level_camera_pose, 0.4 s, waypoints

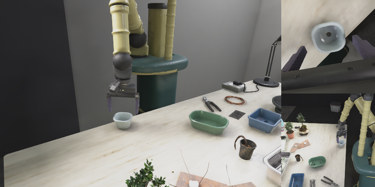R -72 423 795, 0 100 0, -100 0 10, 110. Camera 506, 1 39 92, 100 -1 0
R482606449500600500400500510110

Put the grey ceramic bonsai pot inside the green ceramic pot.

R481617449
